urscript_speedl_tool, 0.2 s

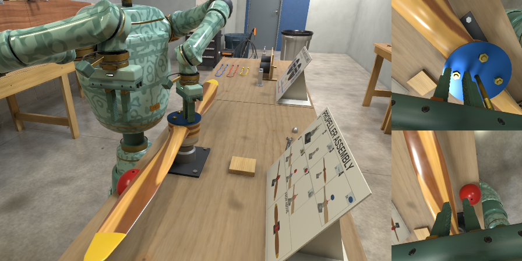R -181 265 616, 0 100 0, -97 0 23, 21. L -22 378 871, 0 100 0, -44 0 90, 21. Base. Camera 1433, 0 44 90, 100 0 0

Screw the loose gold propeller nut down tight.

speedl(in_tool([0.000, 0.000, 0.000, 0.00, 0.00, 0.00]), a=5) # right
rq_move(206) # right
speedl(in_tool([0.000, 0.000, 0.002, -0.01, 0.00, -2.09]), a=5) # left
rq_move(206) # left
set_base([0.000, 0.000, 0.00])
